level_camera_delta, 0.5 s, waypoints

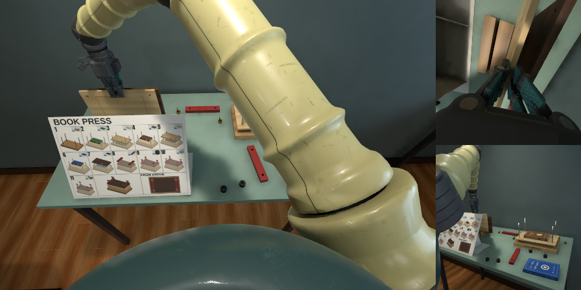R -391 513 669, 0 100 0, -2 0 100, 9. Head -14 52. Camera 721, 0 78 62, 100 0 0

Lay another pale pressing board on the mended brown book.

R553368499501499501491
